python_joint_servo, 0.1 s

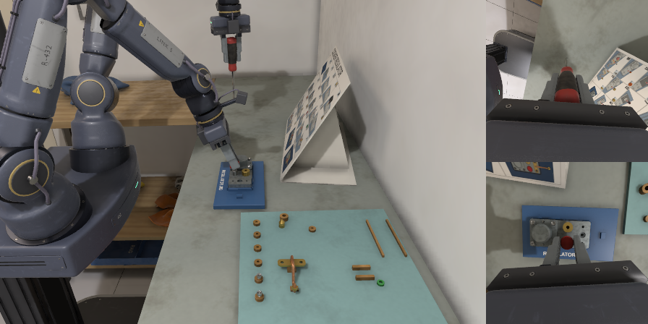R joints -57 44 -22 107 -27 28 54, 441 46 922, 37 4 -93, 11 -99 0, 23. L joints 13 11 1 82 -20 83 96, 429 386 1101, 1 0 -100, 96 28 1, 29. Torso joints 505. Base. Camera 498 -761 1350, -4 88 -47, 100 2 -4
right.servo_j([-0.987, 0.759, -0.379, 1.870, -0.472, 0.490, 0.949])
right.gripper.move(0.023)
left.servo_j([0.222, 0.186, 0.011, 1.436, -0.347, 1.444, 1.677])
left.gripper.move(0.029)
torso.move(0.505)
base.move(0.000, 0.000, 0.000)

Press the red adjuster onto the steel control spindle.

right.servo_j([-0.987, 0.771, -0.383, 1.874, -0.474, 0.475, 0.954])
right.gripper.move(0.014)
left.gripper.move(0.001)
